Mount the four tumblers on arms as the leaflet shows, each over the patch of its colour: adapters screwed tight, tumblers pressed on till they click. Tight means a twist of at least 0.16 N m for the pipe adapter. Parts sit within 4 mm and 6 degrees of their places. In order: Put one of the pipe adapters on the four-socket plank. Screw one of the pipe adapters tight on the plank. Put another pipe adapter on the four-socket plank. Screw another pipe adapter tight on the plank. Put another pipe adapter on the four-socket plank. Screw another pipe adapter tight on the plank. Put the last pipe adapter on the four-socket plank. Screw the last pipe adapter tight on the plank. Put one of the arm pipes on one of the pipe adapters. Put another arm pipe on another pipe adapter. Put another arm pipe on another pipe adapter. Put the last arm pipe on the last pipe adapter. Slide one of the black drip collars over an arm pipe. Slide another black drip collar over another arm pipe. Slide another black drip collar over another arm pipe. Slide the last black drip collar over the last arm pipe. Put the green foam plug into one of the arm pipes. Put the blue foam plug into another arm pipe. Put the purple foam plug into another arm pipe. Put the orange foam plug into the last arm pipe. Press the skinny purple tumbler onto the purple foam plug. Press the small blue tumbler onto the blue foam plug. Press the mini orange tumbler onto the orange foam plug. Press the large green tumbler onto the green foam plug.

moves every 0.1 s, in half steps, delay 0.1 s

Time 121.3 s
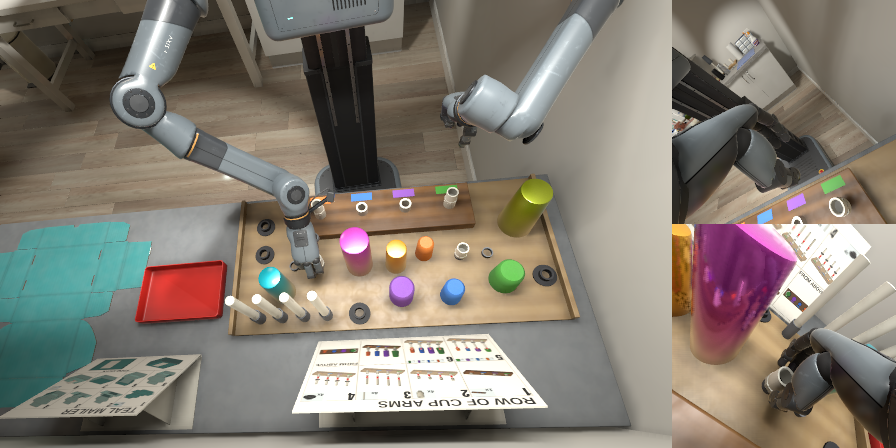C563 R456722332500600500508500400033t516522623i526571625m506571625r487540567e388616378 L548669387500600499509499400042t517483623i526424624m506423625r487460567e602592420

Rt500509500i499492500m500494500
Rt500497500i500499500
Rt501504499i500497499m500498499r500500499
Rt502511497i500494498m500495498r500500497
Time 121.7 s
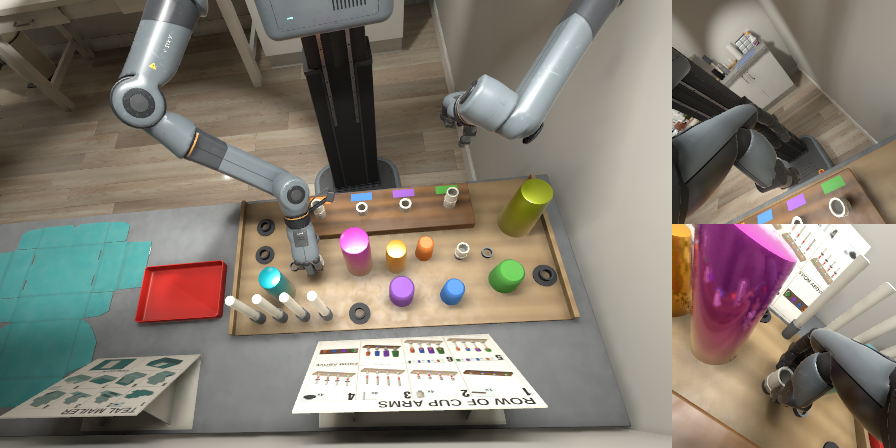C563 R456722332500600500508500400025t516524624i525566625m506564625r487540567e388616378 L548669387500600499509499400042t517483623i526424624m506423625r487460567e602592420

Rt502517496i499492498m500494497
Rm500494497r500500497
R500496500t501516496i499490497m500492497r500500497
R500480500r500500497
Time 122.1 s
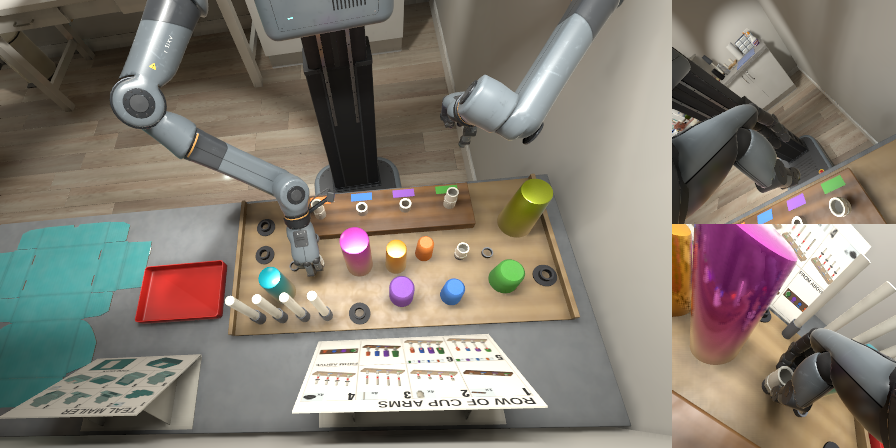C563 R456722332500600500508500400022t517526623i525565625m506563624r487540563e388616378 L548669387500600499509499400042t517483623i526424624m506423625r487460567e602592420

R500462500500494500500r500500497
R500454500498474501500e477456497
R500452500498452501500t502516496r500501497e474444496
R500452500500436500500e469442503
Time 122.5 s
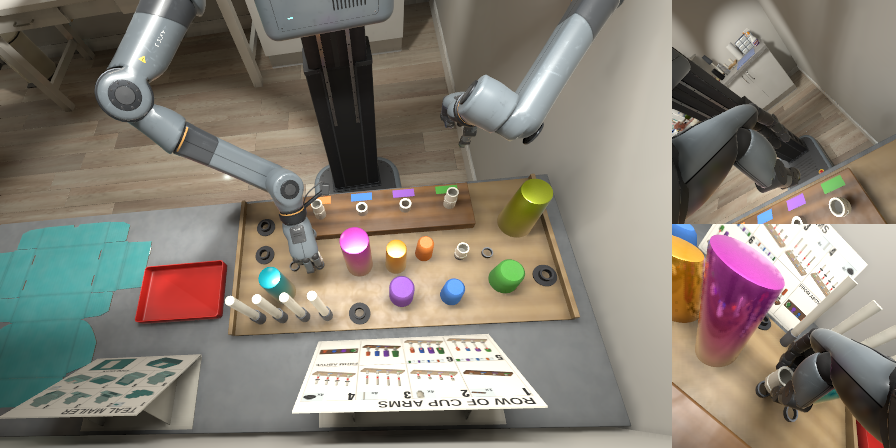C563 R456714332500600499521499402022t516526623i525565625m506563624r487540560e385610377 L548669387500600499509499400042t517483623i526424624m506423625r487460567e602592420

R500452500502426499500e471438504
R501454502502420499500r500501499e479442502
R501454502500418500500e490444498
R502456504499420498500
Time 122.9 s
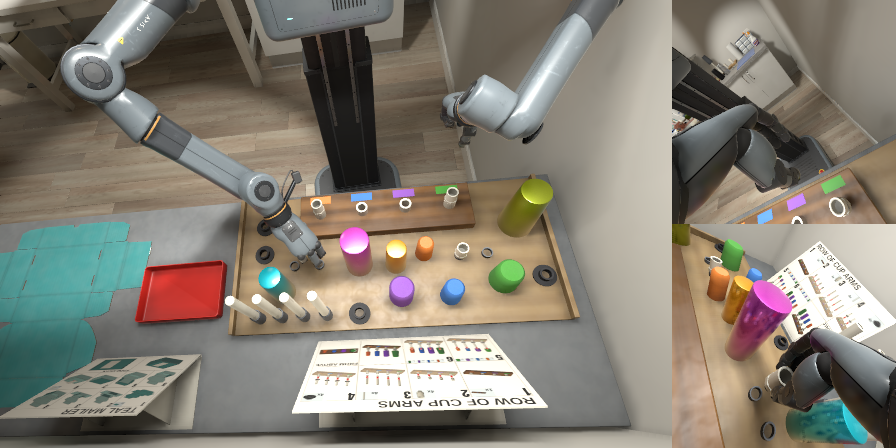C563 R456705332499600500569500427022t516526623i525565625m506563624r487542557e379598377 L548669387500600499509499400042t517483623i526424624m506423625r487460567e602592420

R504458505502420499500
R506462508502418499500
R508462508500418500500
R509466511500420500500
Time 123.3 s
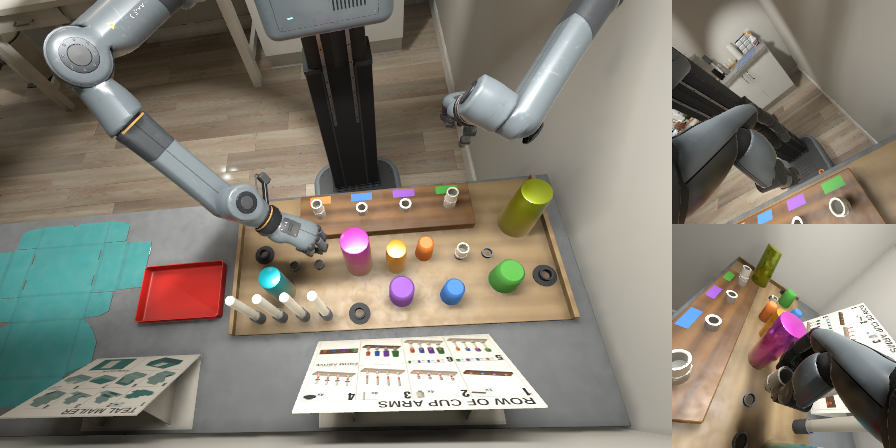C563 R457696334500600499598500478022t516526623i525565625m506563624r487542557e380589375 L548669387500600499509499400042t517483623i526424624m506423625r487460567e602592420

R512466512500418500500
R513470516501418502500
R513472516501420502500
R517474519501420502500
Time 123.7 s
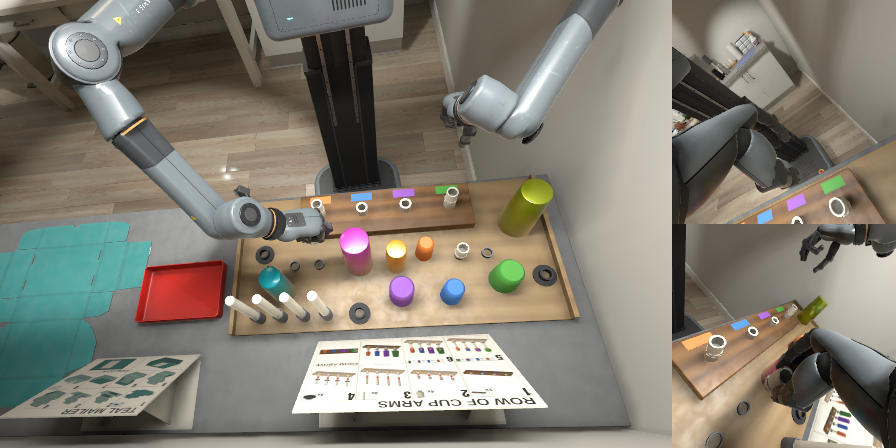C563 R459689336500600499593500537022t516526623i525565625m506563624r487542557e388585371 L548669387500600499509499400042t517483623i526424624m506423625r487460567e602592420

R520478520501420502500
R520482522501418502500
R521484524501418502500
R521486524501420502500
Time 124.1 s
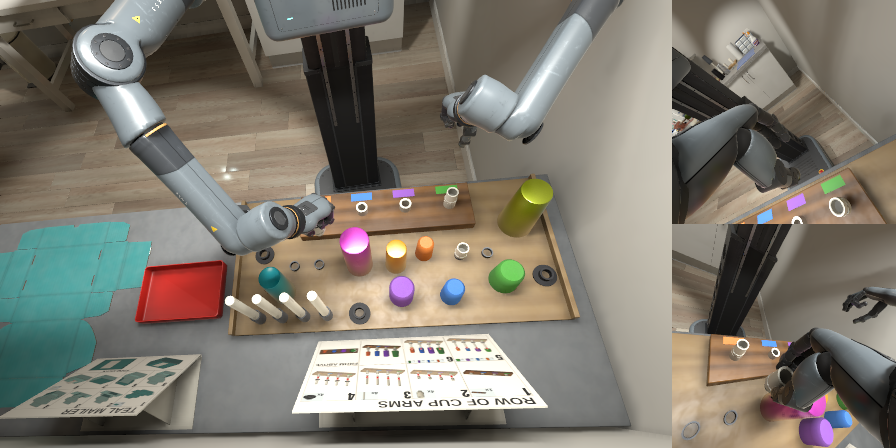C563 R463685341500600499556501583022t516526623i525565625m506563624r487542557e400584365 L548669387500600499509499400042t517483623i526424624m506423625r487460567e602592420

R524490525500420500500
R525494526500420500500
R523494527501418502500
R522496525501420502500
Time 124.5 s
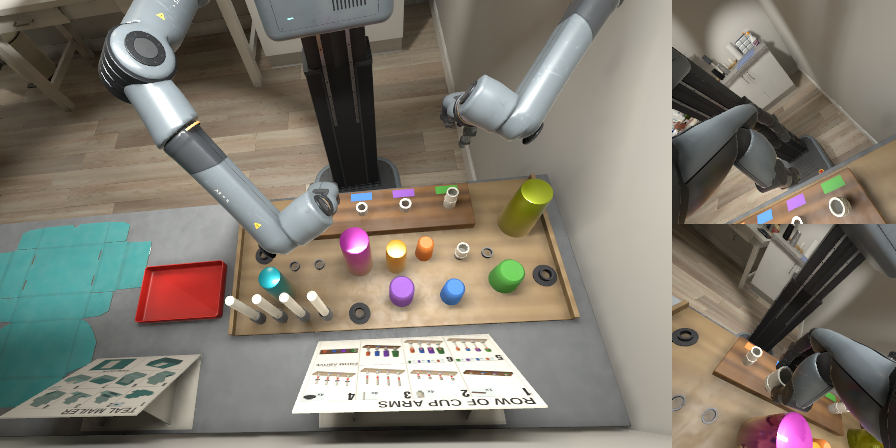C563 R467683346501600499500501600022t516526623i525565625m506563624r487542557e413584362 L548669387500600499509499400042t517483623i526424624m506423625r487460567e602592420

R522498525499420503500
R523500527499420503500
R523500527500422500500e565476504
R521502528500422500500e560476507
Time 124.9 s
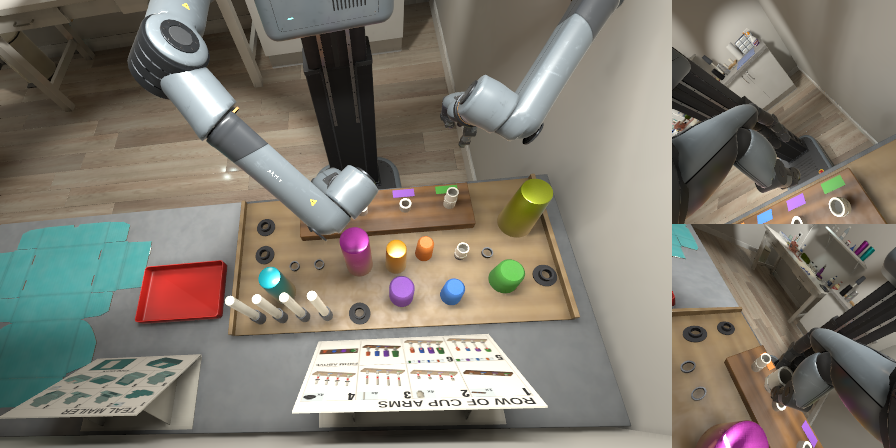C563 R472683351500600500443500582022t516526623i525565625m506563624r487542557e427582361 L548669387500600499509499400042t517483623i526424624m506423625r487460567e602592420

R521502528499420503500
R523506527499420503500
R522506525500422500500
R520510526500422500500
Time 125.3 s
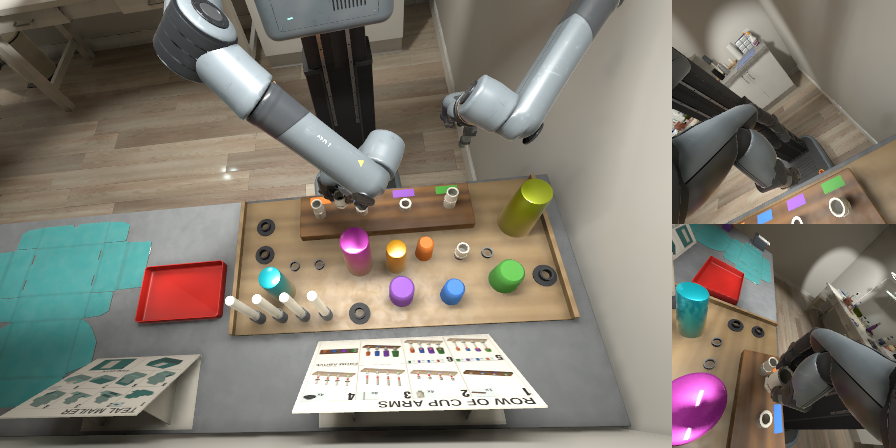C563 R477683357500600500407500536022t516526623i525565625m506563624r487542557e440577363 L548669387500600499509499400042t517483623i526424624m506423625r487460567e602592420

R520512526500422500500e535492511
R520516526500422500500e519510505
R519518524498422501500e517512504
R519524522498420501500t502517496i499491498m500494498r500501499e520506506
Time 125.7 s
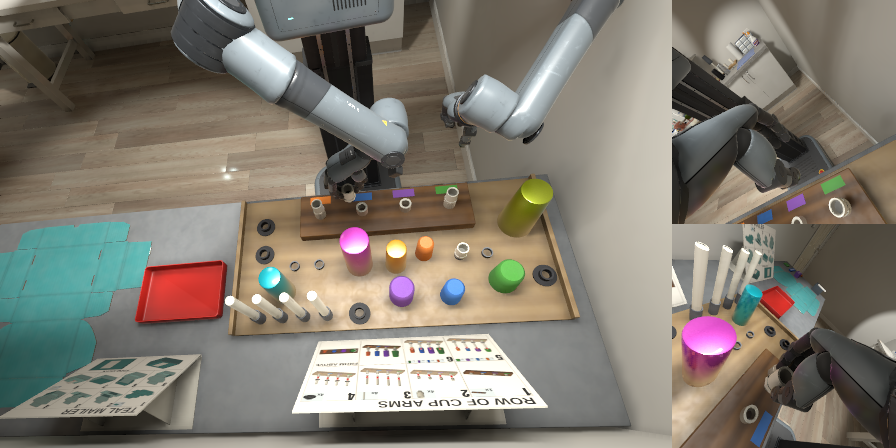C563 R482686362500600500403500478022t516526623i525565625m506563624r487542557e446576365 L548669387500600499509499400042t517483623i526424624m506423625r487460567e602592420

R518528521500422500500e515508504
R515534520500422500500e502520499
R513536514500422500500e489528494
R509540511500426500500e478540490
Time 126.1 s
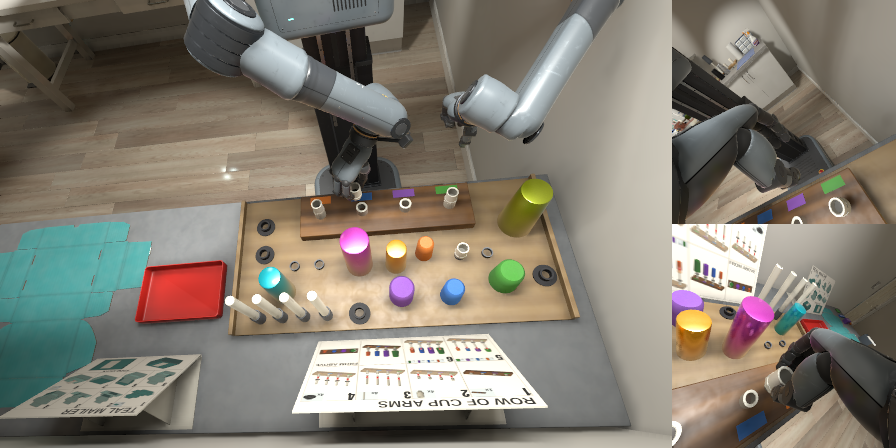C563 R486693367500600500432500427022t516526623i525565625m506563625r486543556e449578366 L548669387500600499509499400042t517483623i526424624m506423625r487460567e602592420

R505540507500432500500e464546487 Le499492498
R502536504499444498500e466538491
R501534502499456498500e483522496 Le500504500
R500530500497472499500e493520499
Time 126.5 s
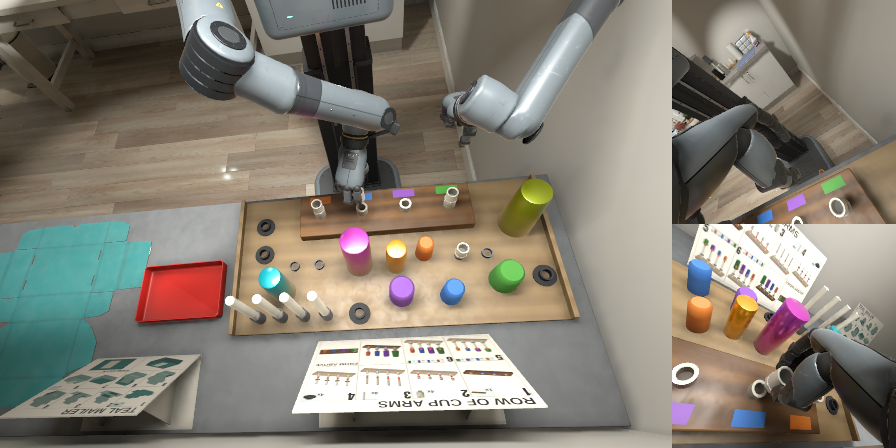C563 R487700368500600500473500404022t516526623i525565625m506563625r486543556e443587364 L548669387500600499509499400042t517483623i526424624m506423625r487460567e601591420

R499526503498486501500e493524499
R500512500
hold
hold
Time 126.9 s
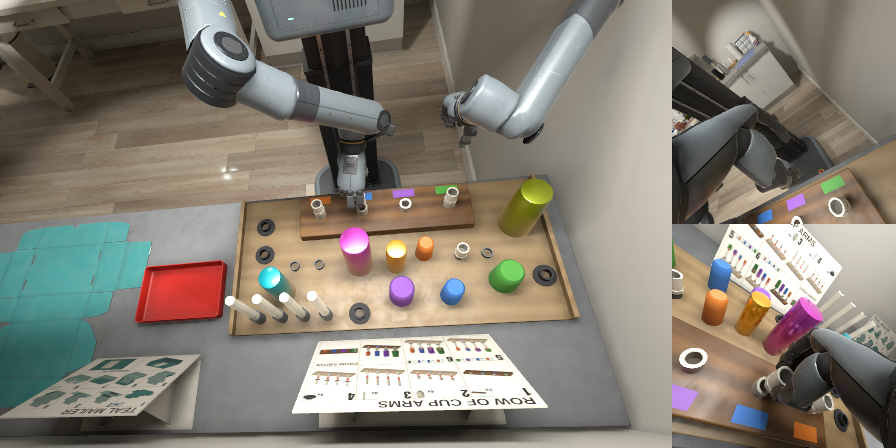C563 R487705368500600499483499401022t516526623i525565625m506563625r486543556e442591363 L548669387500600499509499400042t517483623i526424624m506423625r487460567e602592420

hold
R500500500
R502504499499500498500
R502506499
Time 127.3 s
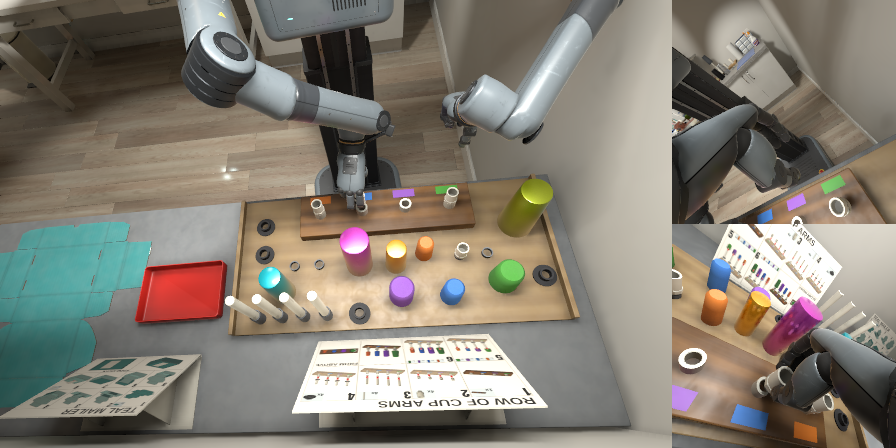C563 R487705368500600499483499402022t516526623i525565625m506563625r486543556e442591363 L548669387500600499509499400042t517483623i526424624m506423625r487460567e602592420

R501506497497500499500
R501506497497500499500
R502506499497500499500
R502506499
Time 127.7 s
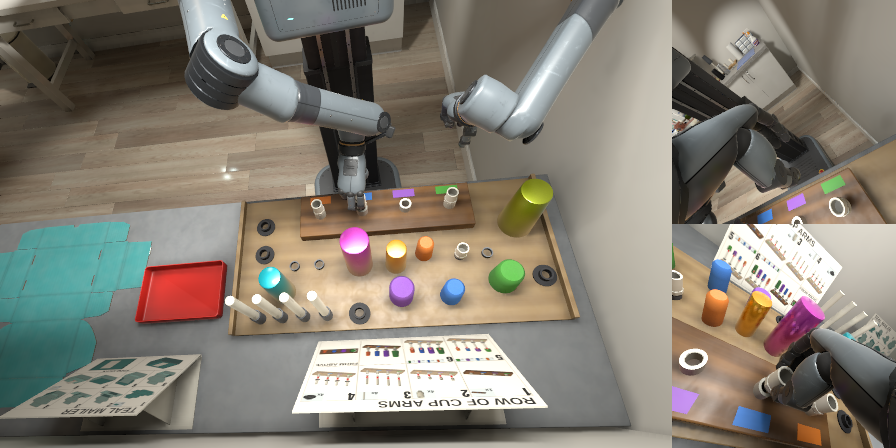C563 R488707368501600498483498402022t516526623i525565625m506563625r486543556e443592364 L548669387500600499509499400042t517483623i526424624m506423625r487460567e602592420

R500508500
R500510500
R498512501
R498512501
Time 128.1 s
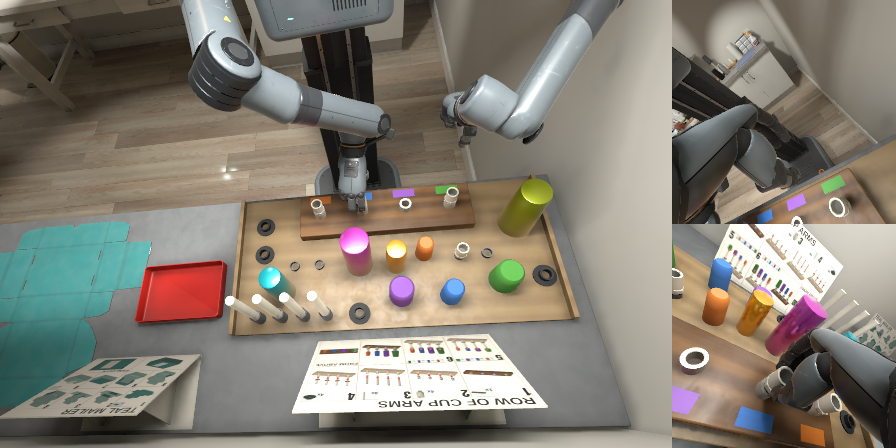C563 R488708368501600497483498402022t516526623i525565625m506563625r486543556e443593364 L548669387500600499509499400042t517483623i526424624m506423625r487460567e602592420

R500512500
R499510498
R500498500
hold
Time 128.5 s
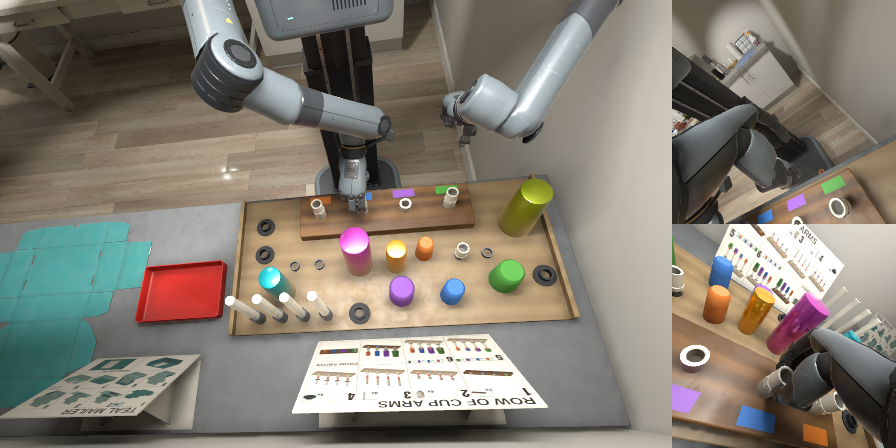C563 R488710368501600497483497402021t516526623i525565625m506563625r486543556e444595364 L548669387500600499509499400042t517483623i526424624m506423625r487460567e602592420

R499502498
hold
hold
hold
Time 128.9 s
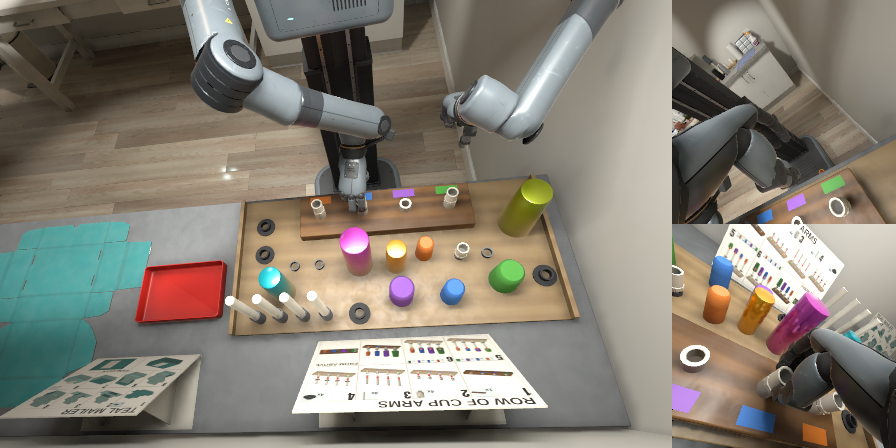C563 R488710368501600497483498402022t516526624i525565625m506563625r486543556e444595364 L548669387500600499509499400042t517483623i526424624m506423625r487460567e602592420

R499500498500518500500
R499500498500542500500
R500500500500564500500
R500500500500580500500
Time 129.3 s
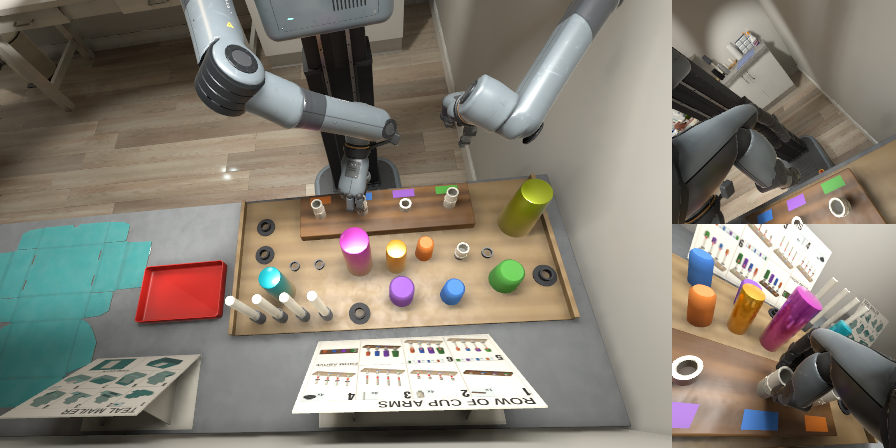C563 R488710368501600497463498407022t516526624i525565625m506563625r486543556e444597365 L548669387500600499509499400042t517483623i526424624m506423625r487460567e602592420

R500500500500594500500
R501500502500602500500
R501500502500606500500
R501500502500606500500
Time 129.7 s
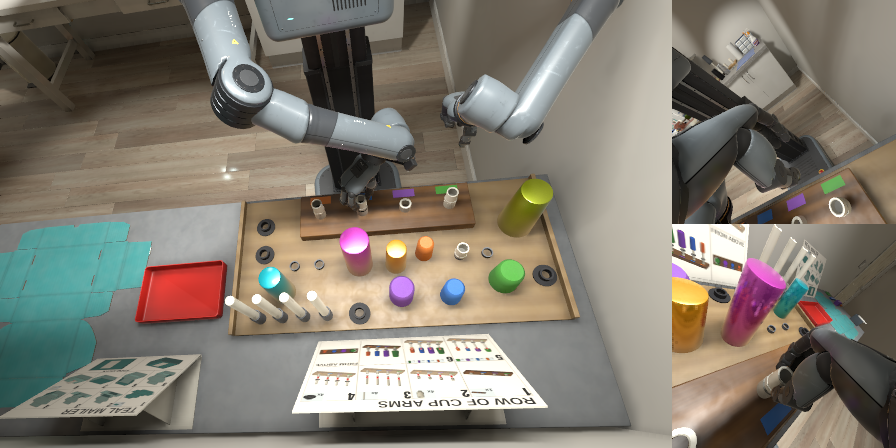C563 R488710368499600497411498454022t516526624i525565625m506563625r486543556e444608367 L548669387500600499509499400042t517483623i526424624m506423625r487460567e602592420

R501500502499604498500
R501498502499604498500
R503498501502604499500
R503498501502602499500
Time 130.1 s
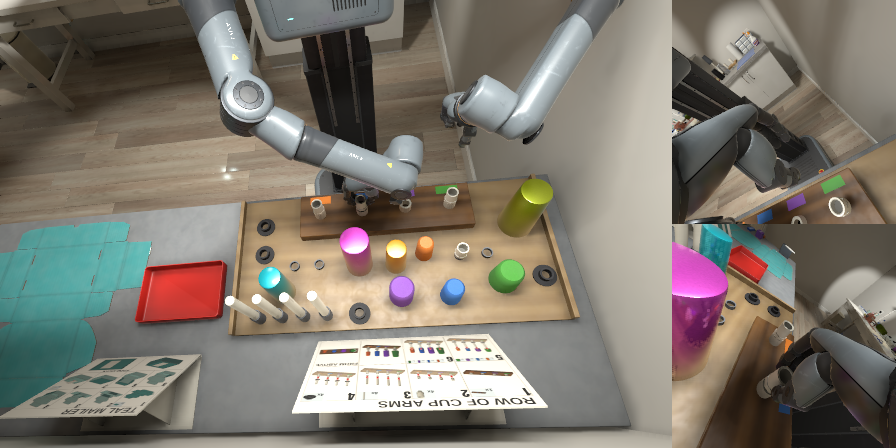C563 R488710368497600499405498531022t516526624i525565625m506563625r486543556e442618371 L548669387500600499509499400042t517483623i526424624m506423625r487460567e602592420

R503498501499604498500
R503498501499604498500e446536511
R503498501502604499500
R503498501502606499500
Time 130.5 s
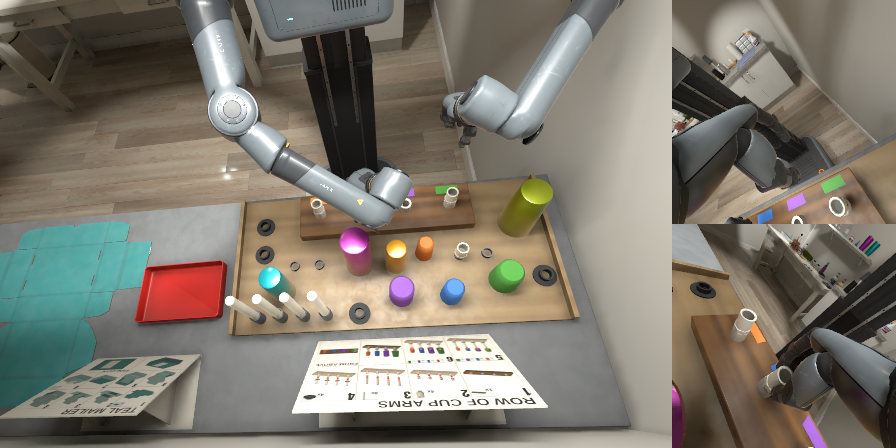C563 R488710368497600501454498589022t516527624i525565625m506563625r486543556e434625373 L548669386500600499509499400042t517483623i526424624m506423625r487460567e602592420

R503498501500606500500
R503498501500604500500
R503498501500604500500
R503498501500604500500
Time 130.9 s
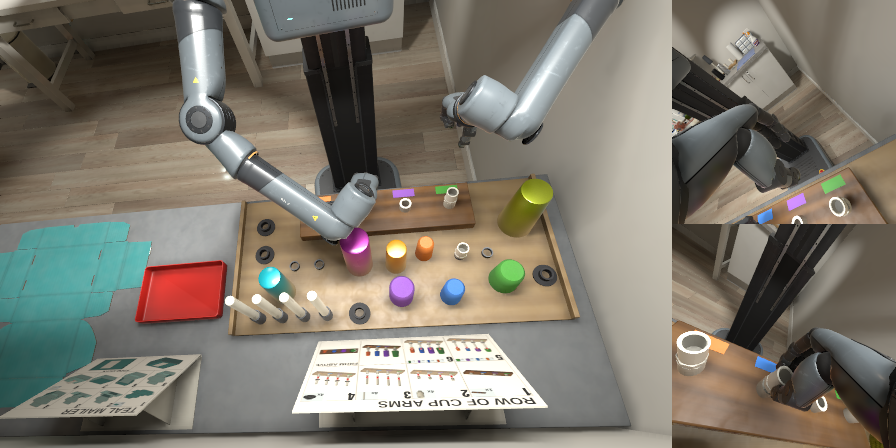C563 R488710368499600503531498595022t517526624i525565625m506563625r486543556e416631377 L548669387500600499509499400042t517483623i526424624m506423625r487460567e602592420

R503498501500606500500
R503498501500606500500
R501500502499606498500
R501500502499604498500e429502548
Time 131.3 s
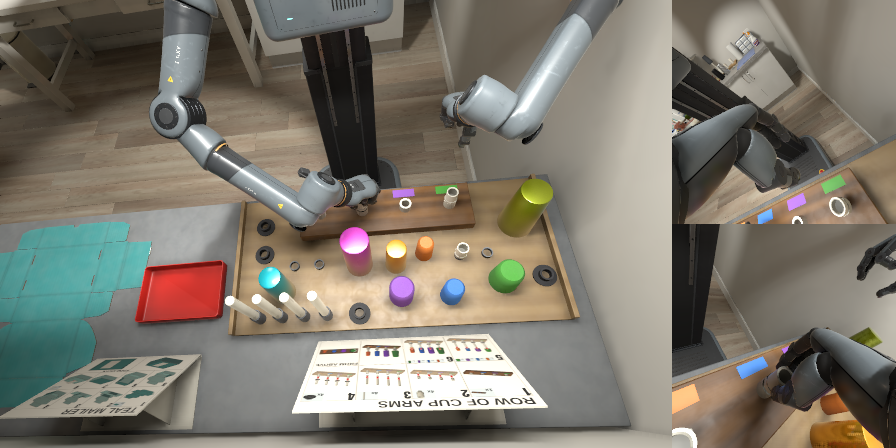C563 R488710368500600502589499545022t516526624i525565625m506563625r486543556e396635386 L548669387500600499509499400042t517483623i526424624m506423625r487460567e602592420

R503500501502590499500
R503500501502574499500
R503500501500542500500
hold
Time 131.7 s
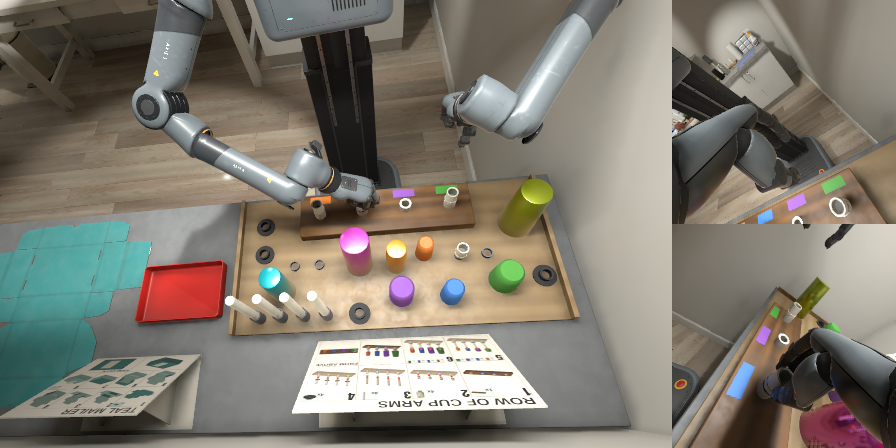C563 R488710368503600502599497485022t515526624i525564625m506563625r486543556e385634393 L548669387500600499509499400042t517483623i526424624m506423625r487460567e602592420

R503500501498502501500
Rt504517495i499491497
hold
Rt503513497i500493498m500496499
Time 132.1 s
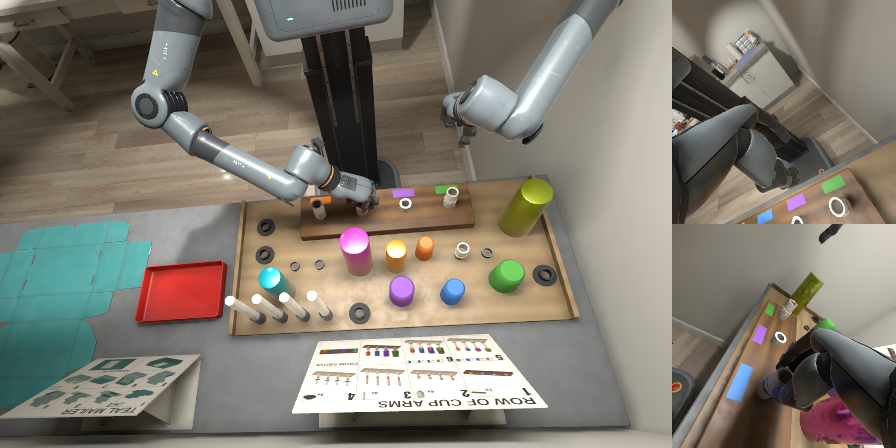C563 R488710368503600501598497482022t516525624i525564625m506563625r486543556e384634394 L548669387500600499509499400042t517483623i526424624m506423625r487460567e602592420

R502500499497492503500t501504499i500498499m500499499
R500500500496486506500t499500500i500501500m500501500
R500500500498480505500t499499500i500501500m500502500
R500500500499472503500t499499500i500502500m500502500
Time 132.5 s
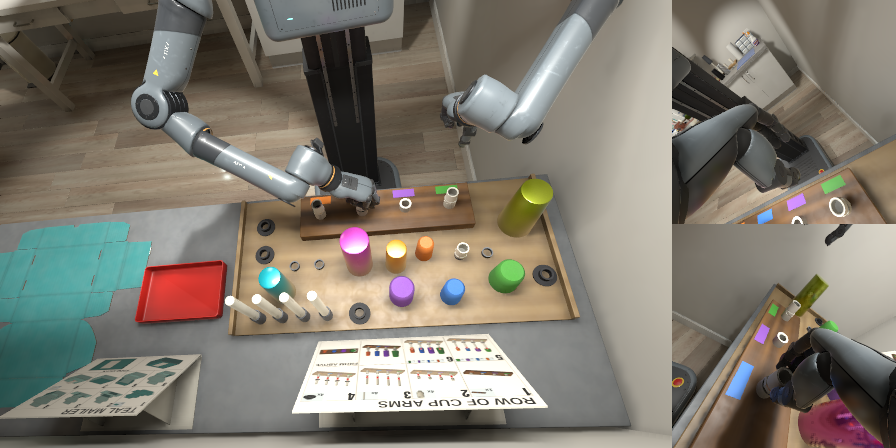C563 R488710368501600500599499488025t516524624i525566625m506564625r486543556e384634393 L548669387500600499509499400042t517483623i526424624m506423625r487460567e602592420

R499502498501456502500t500498500i500502500m500503500
R499502498500442500500t500496500i501507500m500507500r500499502
R500500500500426500500t500492500i501510500m500511500r500499505
R499500503500412500500t501495500r500499505
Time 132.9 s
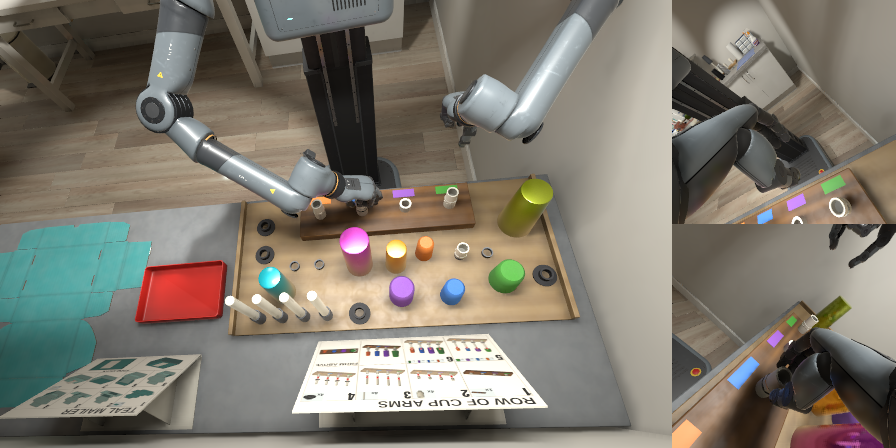C563 R488710368500600500597500524033t516520624i526571625m506569625r486542557e388634389 L548669387500600499509499400042t517483623i526424624m506423625r487460567e602592420

R501500502500400500500t501498500i500504500r500499505
R501500502500390500500r500499505
R500500500498386501500r500499504
R500500500498386501500r500499503
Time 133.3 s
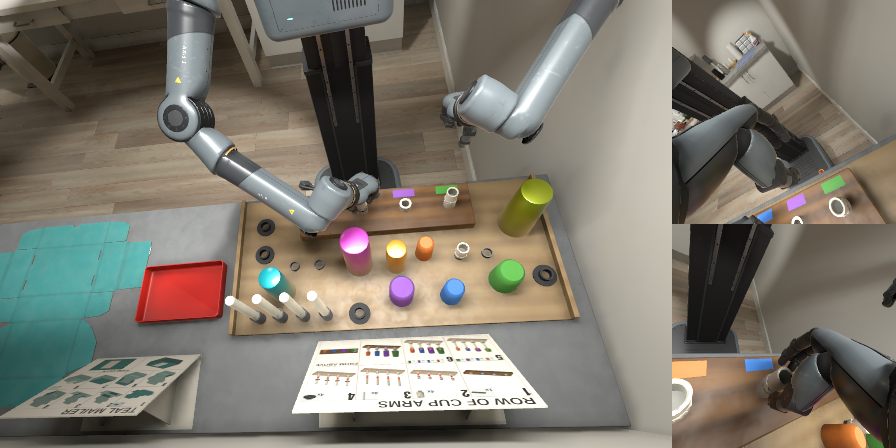C563 R488710368501600500554500584043t517517624i526577625m506576625r487541564e403633381 L548669387500600499509499400042t517483623i526424624m506423625r487460567e602592420

R500500500498384501500
R498500501499386503500
R498500501499386503500
R498500501498386501500
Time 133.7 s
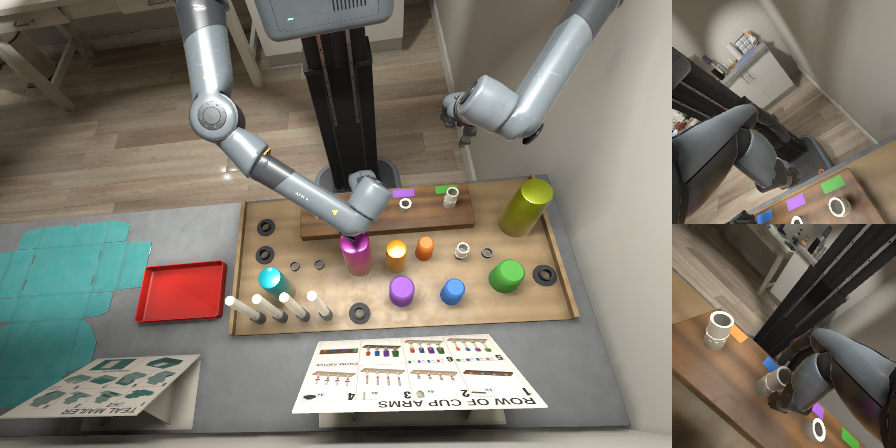C563 R488710368501600501473500596043t517517624i526577625m506576625r487540566e423628373 L548669387500600499509499400042t517483623i526424624m506423625r487460567e602592420

R497500499496386502500
R497502499496386502500
R497502499496386502500
R497500499498386501500
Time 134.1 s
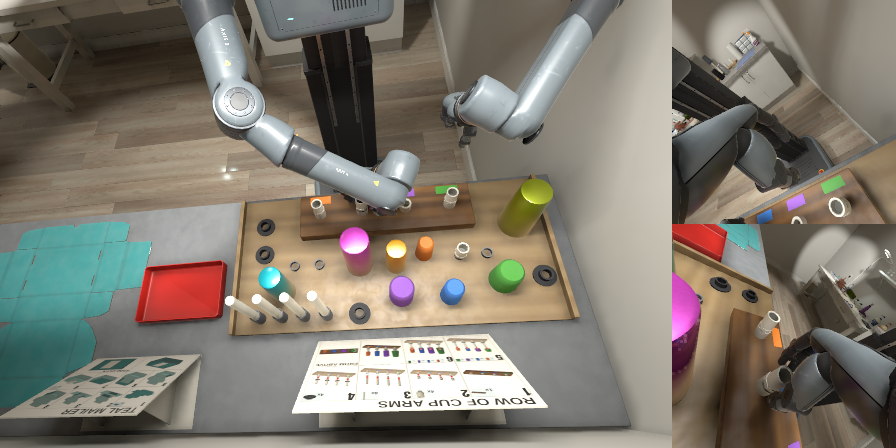C563 R488710368501600501410501544043t517517624i526577625m506576625r487540566e437621371 L548669387500600499509499400042t517483623i526424624m506423625r487460567e602592420

R497500499498386501500
R497500499498386501500
R499500498498386501500
R499500498499388503500
